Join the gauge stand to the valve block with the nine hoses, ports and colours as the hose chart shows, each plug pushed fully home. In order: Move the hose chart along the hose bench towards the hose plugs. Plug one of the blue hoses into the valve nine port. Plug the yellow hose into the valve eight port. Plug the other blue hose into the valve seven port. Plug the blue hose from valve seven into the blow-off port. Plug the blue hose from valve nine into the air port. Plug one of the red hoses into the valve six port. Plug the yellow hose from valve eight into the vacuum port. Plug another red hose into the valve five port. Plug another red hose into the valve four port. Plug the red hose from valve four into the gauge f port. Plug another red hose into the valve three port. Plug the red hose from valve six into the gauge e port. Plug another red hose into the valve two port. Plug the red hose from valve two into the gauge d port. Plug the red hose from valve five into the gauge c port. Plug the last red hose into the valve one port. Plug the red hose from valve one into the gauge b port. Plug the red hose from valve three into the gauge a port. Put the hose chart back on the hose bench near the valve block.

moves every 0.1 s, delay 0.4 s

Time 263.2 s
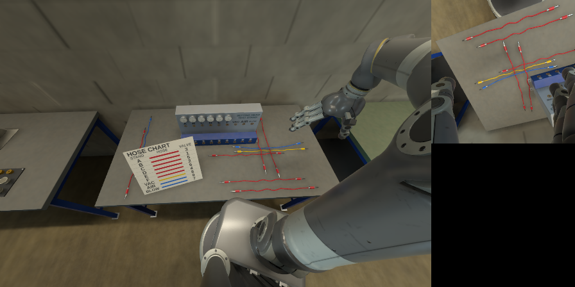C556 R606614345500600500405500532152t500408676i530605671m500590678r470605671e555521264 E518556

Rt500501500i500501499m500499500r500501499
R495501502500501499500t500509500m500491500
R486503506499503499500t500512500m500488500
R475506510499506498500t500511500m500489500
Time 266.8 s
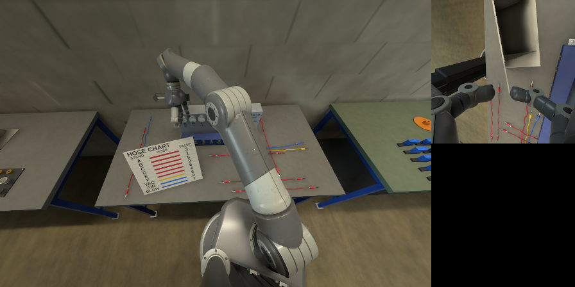C556 R454639372502588453497547588022t500475658i530624658m500521660r470624658e508566324 E518556

R499500499 B517501545
B521501556
R499500500 B521501558
B520501554
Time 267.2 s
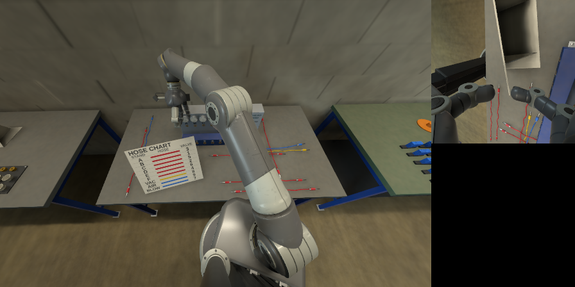C556 R454639372501588453497547588023t500476658i530625657m500522660r470625657e509566324 E518556

B516501545
B510500529
R501500500
R502499500
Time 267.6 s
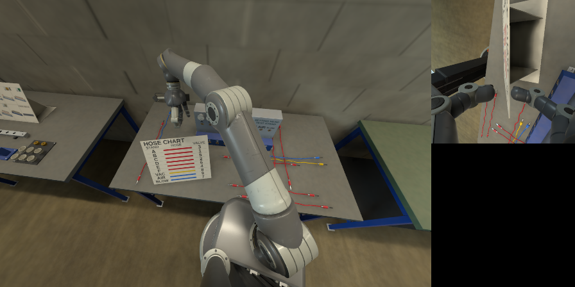C557 R454639372502588453497547588023t500476658i530625657m500522660r470625657e510566323 E518556

hold
hold
hold
R500506500
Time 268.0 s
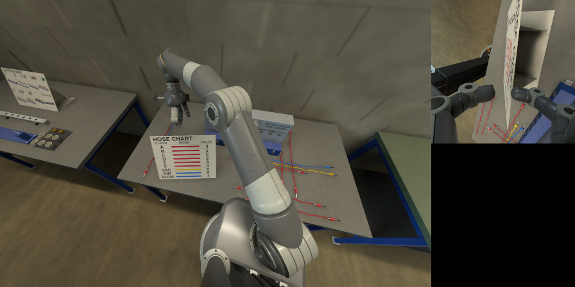C556 R454639372502588453497547588023t500476658i530625657m500522660r470625657e508566323 E518556

R501513500
R501520500
R501524500
R501523501
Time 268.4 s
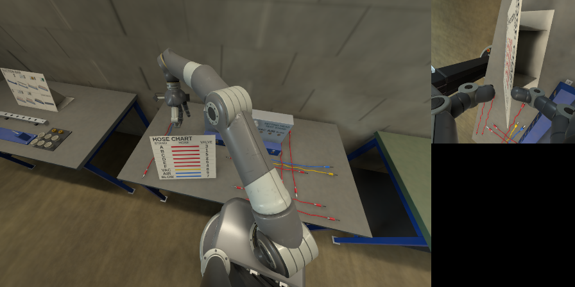C556 R454639372502588453497547588023t500476658i530625657m500522660r470625657e508566323 E518556

R501519501
R500513500
R500508500
R500504500
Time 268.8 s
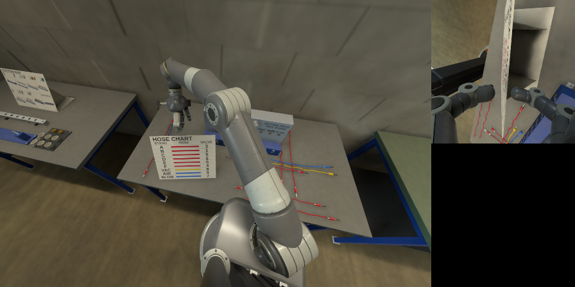C556 R455648372502588453497547588023t500476658i530625657m500522660r470625657e508568325 E518556

hold
hold
hold
hold
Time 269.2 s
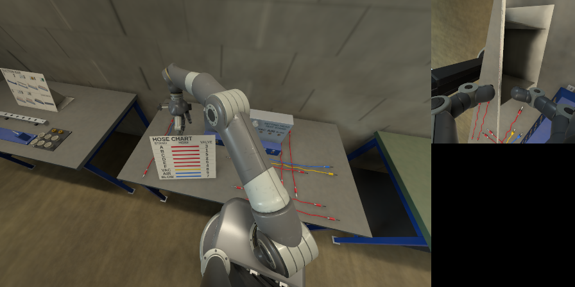C556 R454654372502588453497547588023t500476658i530625657m500522660r470625657e508570326 E518556

R501503496500501500500
R502507491
R502512488
R501516487t500504500m500497500
R500516490t500504498i500498502m500494497r500498502
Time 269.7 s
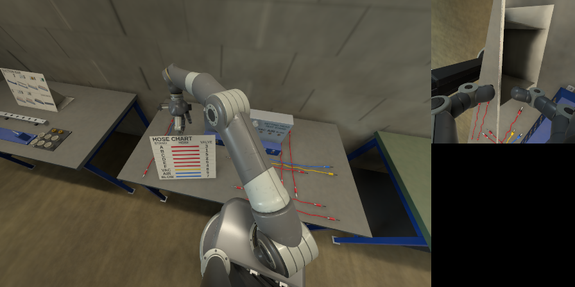C556 R454654372502588453497547588023t500476658i530625657m500522660r470625657e508570326 E518556

R500513493t500503500i500499500m500497500r500499500
R501510495t500504498i500498502m500493497r500498502
R501507496t500501501i500500499m500501501r500500499
R500503498t500503499i500501499m500494498r500501499
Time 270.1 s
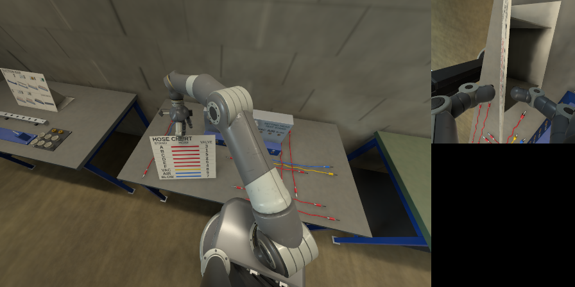C556 R455660367501588453498547588020t500477658i530625657m500521660r470625657e509567324 E518556

Rt500499501i500504496m500503502r500504497
hold
Rt500503501i500504496m500498502
Rt500505501
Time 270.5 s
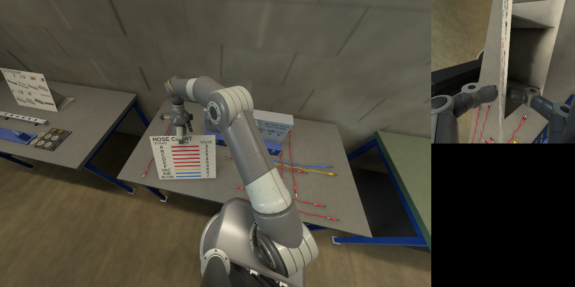C556 R455664365501588453498547588012t500480657i530621660m500516658r470621660e509567324 E518556

Rt500505500m500495500
Rt500505500m500495500
Rt500504500m500495500
Rt500504500m500495500
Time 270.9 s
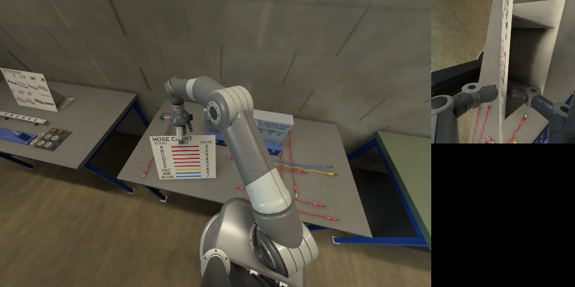C556 R455664365501588453498547588011t500481658i530621660m500516660r470625657e509566324 E518556

Rt500504500m500501500
R500498499t500503498i500504496m500493496r500499501
R500495499t500510493i500501499m500480487r500494505
R500492500t500517487i500498502m500469476r500493506
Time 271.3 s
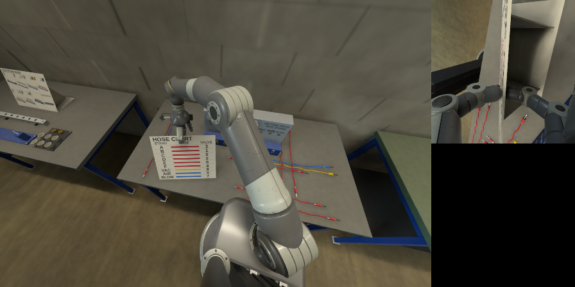C556 R455664365501588453498547588000t500487658i530620661m500510661r470625656e509566324 E518556

R501489500t500519486i500495504m500468474r500493506
R501487500t500520486i500493505m500467474r500492506
R500487500i500493505r500492506
R500492500i500493504r500492506
Ri500493504r500492505
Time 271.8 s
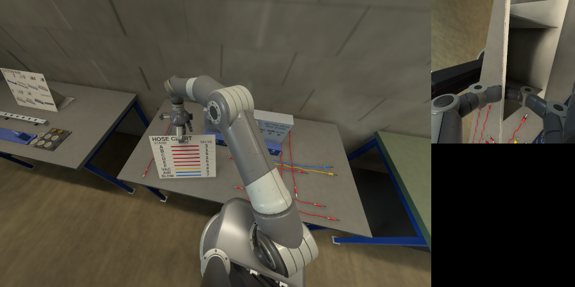C556 R455662365501588453498547588000t500489657i530618663m500509660r470621660e510566324 E518556

Ri500493504r500492505
R500499500i500492505r500492505
R501498500i500492504r500492505
R506492498499499500500r500493504
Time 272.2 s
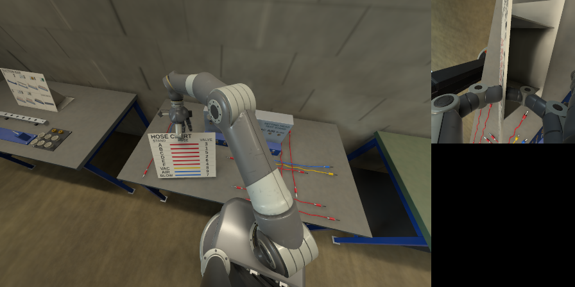C556 R455658365501588453498547588000t500489657i530610669m500508660r470612667e510564323 E518556

R512484497499498500500
R520475495500496500500i500497501
R527469493500494499500
R537465491500493497500
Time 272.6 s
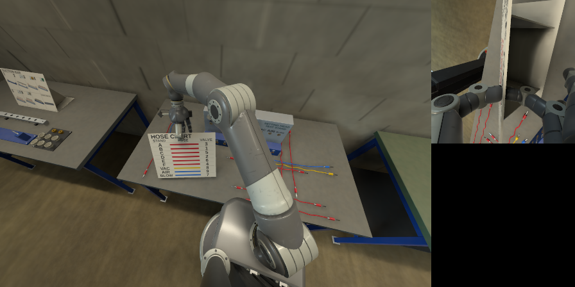C556 R455658365501588453498547588000t500489657i530601674m500508660r470603673e510564322 E518556

R545463489500491496500
R549463488499491495500
R551465488499491495500
R552467489500491495500
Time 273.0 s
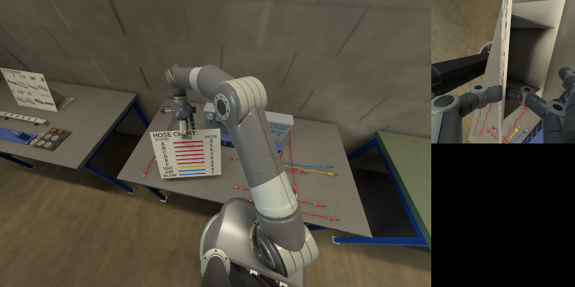C556 R463648363504589454493547588000t500489657i530596676m500508660r470598675e515556318 E518556

R553469489500491494500
R554470489500491494500
R554472489500491494500
R555473489500492494500
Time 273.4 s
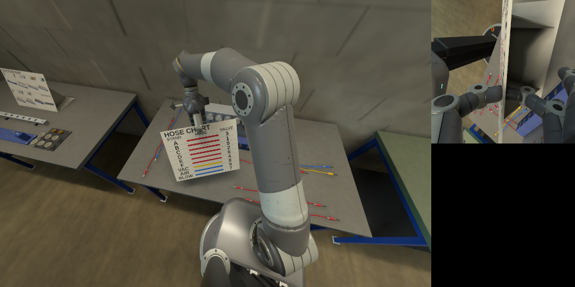C556 R484633358515588456484546587000t500489657i530596676m500508660r470598675e524542308 E518557

R556475489500492494500
R558477489500493494500
R558479489500493495500
R558481489500494496500
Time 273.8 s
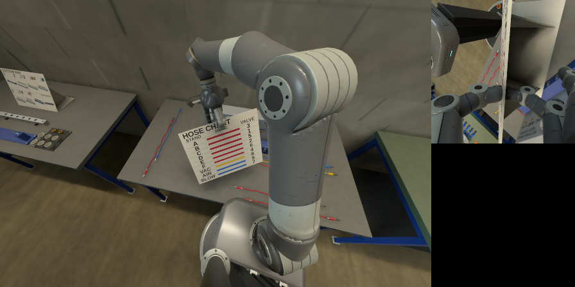C556 R508620353526588460476546586000t500489657i530596676m500508660r470598675e532532295 E518556

R560483490500495496500
R561486491500495496500
R562490492500495496500
R562493493500495497500
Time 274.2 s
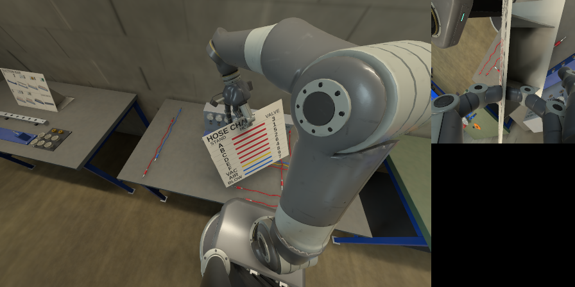C556 R533610348536587465470546583000t500489657i530596676m500508660r470598675e539525282 E518556

R562494495500494498500
R562496499500491499500
R562497502500489499500
R560500508500487499500
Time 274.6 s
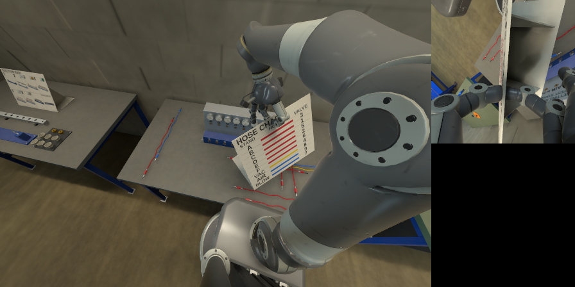C556 R560604344542585469465547581000t500489657i530596676m500508660r470598675e544522271 E518556

R559503513500485499500
R557508519499483500500
R554513524499483501500
R551519528498484501500
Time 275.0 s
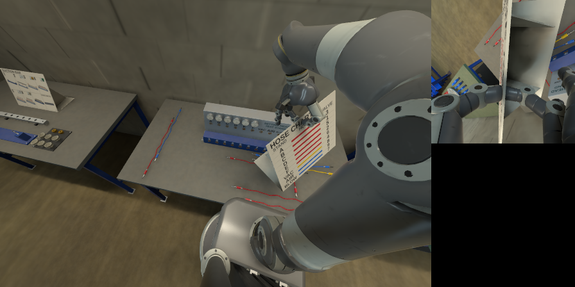C556 R587603343545585474455547576000t500489657i530596676m500508660r470598675e548521265 E518556

R548522530498485501500i500499501r500498500
R546525531498485501500
R545528531498486501500
R543530532498486501500i500499500r500498501
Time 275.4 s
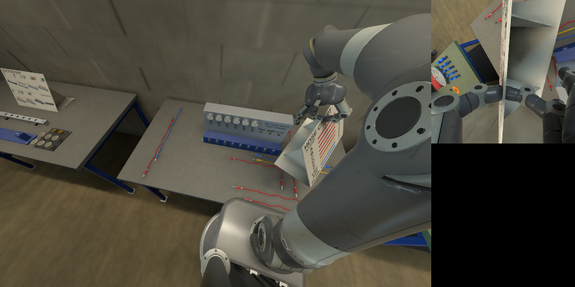C556 R612606351548586484438547563000t500489657i530596676m500508660r470598675e551522271 E518557

R542531533497487501500
R541532534497487501500
R540534534497487501500
R539535534497488501500
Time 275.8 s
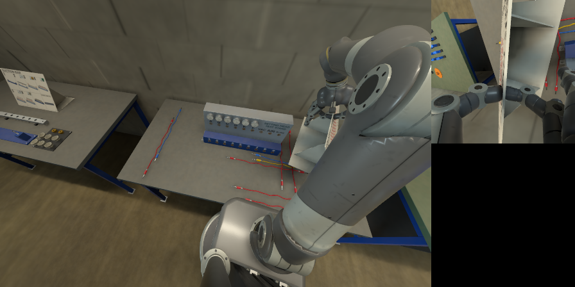C556 R632618364548587489425547546000t500489657i530595676m500508660r470596675e559527286 E518556

R537536534497488500500
R536537534498487500500
R534538534498487500500
R529536530498489499500
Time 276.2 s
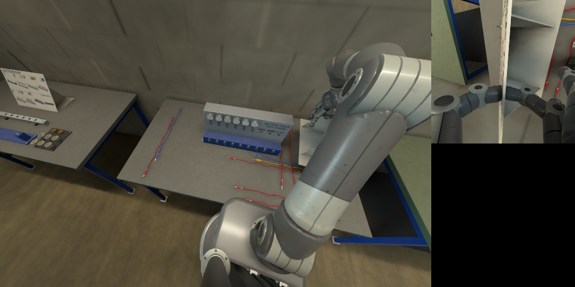C556 R650632379547588493416547528000t500489657i530594676m500508660r470594676e571539303 E518556

R523533526499490499500
R515526521500491499500
R510519514501494499500
R506512510501496499500
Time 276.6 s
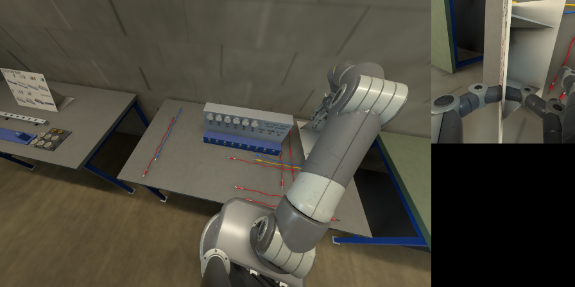C556 R666649393546589496412546510000t500489657i530594676m500508660r470594676e584557316 E518556

R503508507501497499500
R501506504
R500505501500499499500
hold
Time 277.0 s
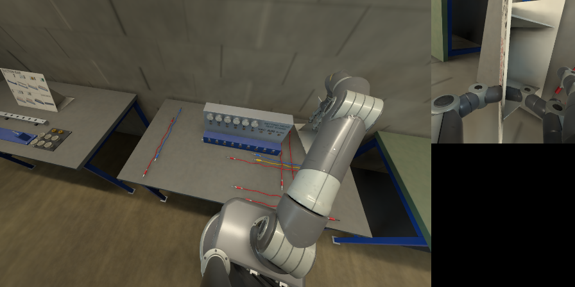C556 R673661402546589500411546499000t500489657i530594676m500508660r470594676e591570322 E518556

R499500500
hold
hold
hold
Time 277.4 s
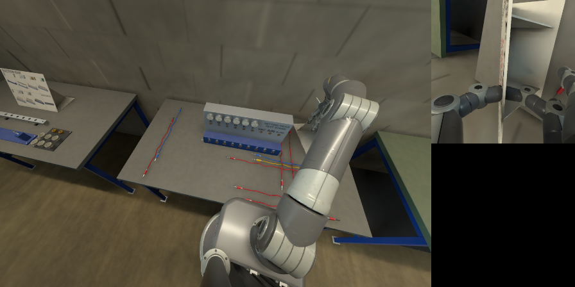C556 R674664404547588501412547496000t500489657i530594676m500508660r470594676e592573324 E518556

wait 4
R500500500t500510493m500481488
Rt500501500m500499500
Rt500498500m500501500
Rt500497500m500502500
Rt500496499m500503499
Rt500493500i500509496m500507499r500509496
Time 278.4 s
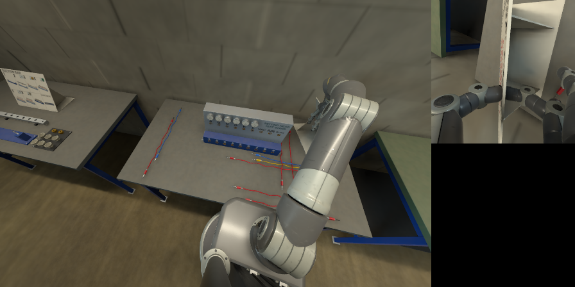C556 R674664404547588502412547496000t500489657i530594676m500508660r470594676e592573324 E518556

Rt500493500i500517491m500508499r500519490
Rt500497500i500517491m500505500r500523486
Rt500499500i500516490r500519487
Ri500515489
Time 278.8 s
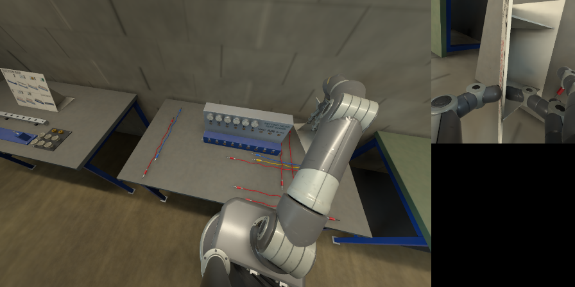C556 R674664404547588501412547496003t500485657i530594676m500512660r470595676e592573324 E518556

R498497500i500512491m500499500r500507494
R496493500501500500500r500504496
R493486500i500503497r500503497
R489480499i500502498
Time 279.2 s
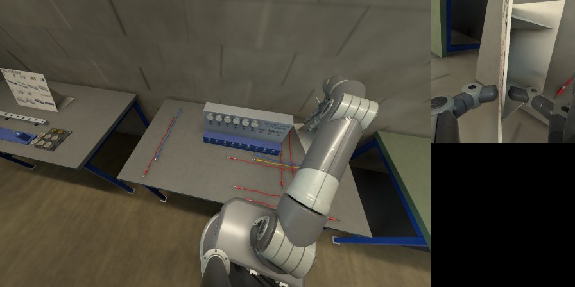C556 R674664404547588501412547496014t500481657i530614666m500518660r470619662e592573324 E518556

R486477498499501502500i500503497
R484480496499504504500i500504496r500501499
R480480494499507506500t500495500m500505500
R473476491499508509500i500504496
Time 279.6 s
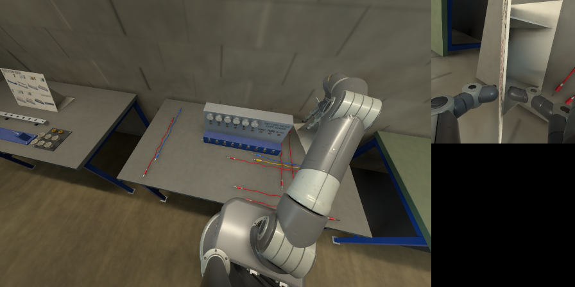C556 R672660404547588502412547497013t500481657i530622660m500517660r470623658e590570323 E518556

R464472488501509510500i500503497
R456474484501511511500
R450479483501512512500
R447486484501511511500
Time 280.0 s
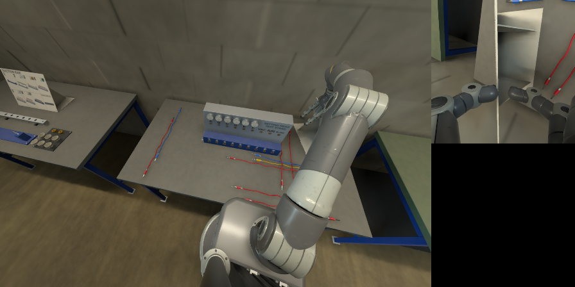C557 R663651402541591498409541502016t500479658i530622660m500519660r470624657e587564320 E518556

R446492483501510510500i500503497
R445496482501509509500
R444500483502508508500
R443503483502508508500i500503497
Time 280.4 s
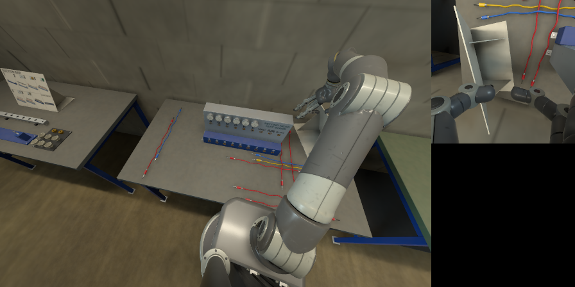C556 R643640395525597496405526518022t500476657i530621660m500522660r470625657e582553314 E518556

R444503483502507508500
R445503483502507508500i500503497
R444504483503507507500i500503497
R444504483503507506500i500503497
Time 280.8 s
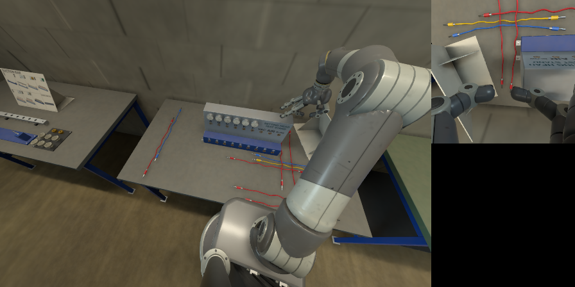C556 R618639388513599497406514531023t500476657i530620661m500522660r470625657e574541305 E518556

R447504484502507506500i500503497
R453504486501506505500
R462504489500505504500
R469503492500503503500
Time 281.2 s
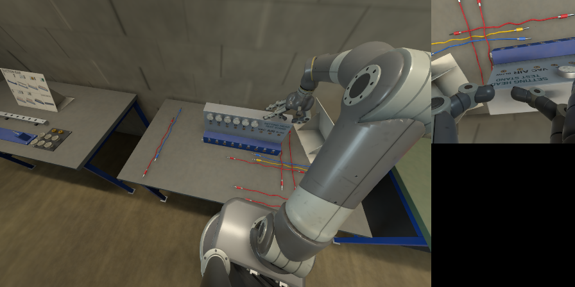C556 R593641381503600501409503542023t500475657i530617663m500522660r470625657e566533295 E518556

R477502494500503502500i500506495
R484501496
R491501497500501501500
R497501499i500505496
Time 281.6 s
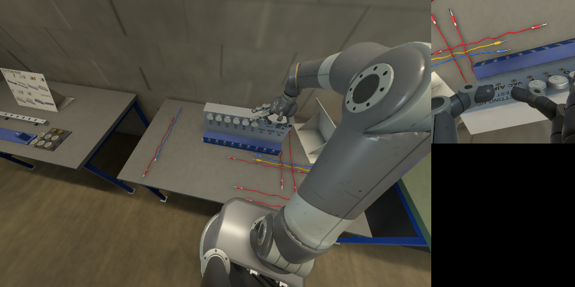C556 R574643375497600503413496550023t500475657i530616665m500522660r470625657e560528288 E518556

R500500500500500501500i500505496
Ri500505496
Ri500504496
Ri500503497 B497500500
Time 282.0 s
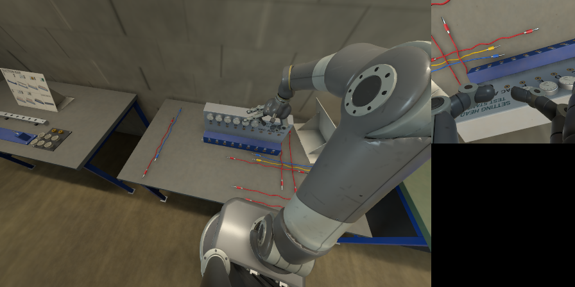C556 R568643373496600503415495552023t500475657i530618663m500522660r470625657e557527286 E518556

R500500500 B487500500
B474500499
B461500496
B451501495
